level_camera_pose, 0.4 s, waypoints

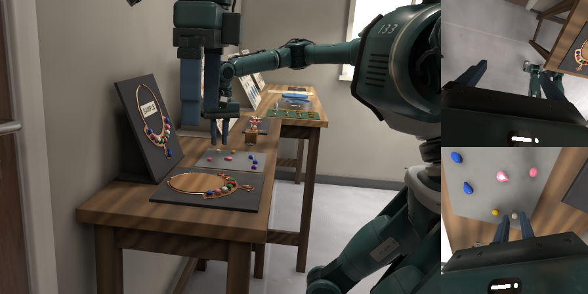R 8 305 1182, 1 100 0, -95 1 -32, 22. L -20 85 502, 0 100 0, 16 0 99, 110. Base. Camera 349, 1 26 96, 100 -4 0
R502576546501600500405501468022 L495521375500600500516500599110 B500500500

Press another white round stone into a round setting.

R502577548501600500406501467022
